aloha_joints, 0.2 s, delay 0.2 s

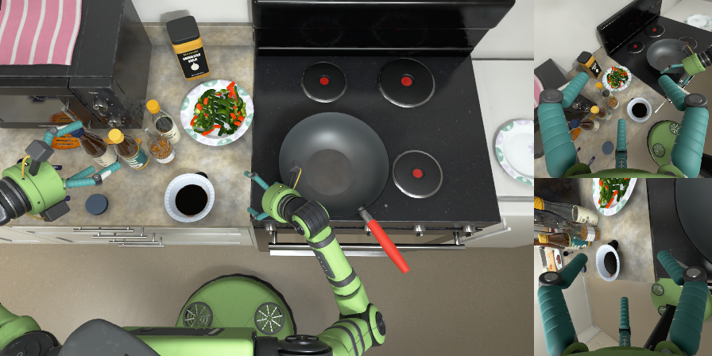R joints 6 32 -12 128 -130 75 20, 456 -126 171, 49 53 -69, 36 -85 -39, 102. L joints 57 59 -13 139 83 -82 -133, 434 155 485, 68 -54 -50, -48 -84 26, 102. Torso joints 917. Camera 185 -160 1121, 30 1 -95, 1 -100 -1
[0.998, 1.023, -0.232, 2.429, 1.451, -1.433, -2.325, 1.00, 0.099, 0.566, -0.217, 2.231, -2.277, 1.312, 0.355, 1.00, 0.917]

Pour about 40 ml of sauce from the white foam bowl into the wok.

[1.001, 1.022, -0.232, 2.427, 1.453, -1.433, -2.325, 1.00, 0.165, 0.477, -0.459, 2.196, -2.399, 1.274, 0.333, 1.00, 0.916]
